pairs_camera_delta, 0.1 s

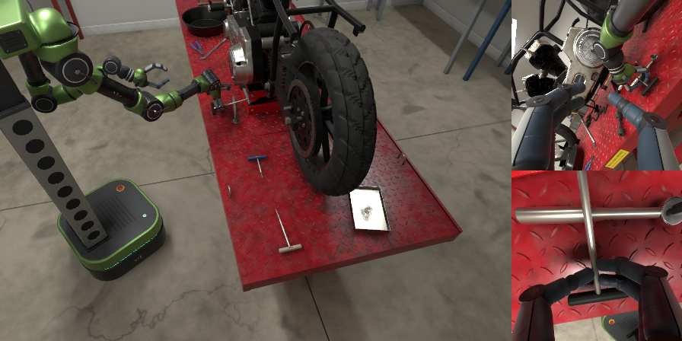R -187 -337 1821, 19 65 74, 16 72 -67, 3, tips 0 -12 129, 12 8 130, -12 9 131. L -434 -457 1623, 97 -17 18, 6 87 50, 33, tips 0 26 146, 12 -24 147, -12 -25 146. Base. Camera 1906, 2 -65 -76

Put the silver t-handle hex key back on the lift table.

R: position x=+2 y=+5 z=+6 rotation rx=-2.0 ry=+0.0 rz=+0.4 grip=-3 thumb thumb_x=+0 thumb_y=+5 thumb_z=-3 index index_x=+0 index_y=-4 index_z=-2 middle middle_x=+0 middle_y=-5 middle_z=-3 | L: position x=+0 y=+0 z=+0 rotation rx=-0.1 ry=+0.1 rz=-0.1 grip=-1 thumb thumb_x=+0 thumb_y=+0 thumb_z=+0 index index_x=+0 index_y=+0 index_z=+0 middle middle_x=+0 middle_y=+0 middle_z=+0 | base forward=+0 left=+0 turn_left=+0.0
